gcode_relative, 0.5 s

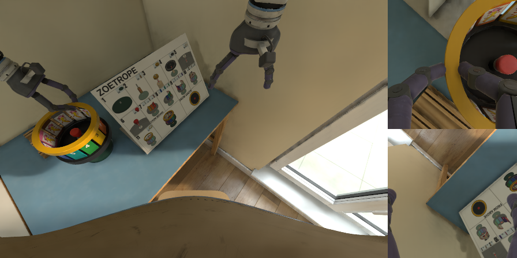R 392 -118 1043, 0 0 -100, 0 100 0, 126, tips 0 -74 146, 0 74 147. L 427 415 920, 1 -47 -88, -100 -7 2, 10, tips 0 13 144, 0 -13 145. Base. Camera 91 2 1328, 50 0 -86, 0 -100 0

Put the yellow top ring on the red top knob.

T2 G91 G1 X-1.2 Y-1.2 Z1.2 A0.0 B0.0 C0.0 S14.6
T2 M100 (thumb) 0.0 33.3 18.4
T2 M100 (index) 0.0 -45.5 30.4
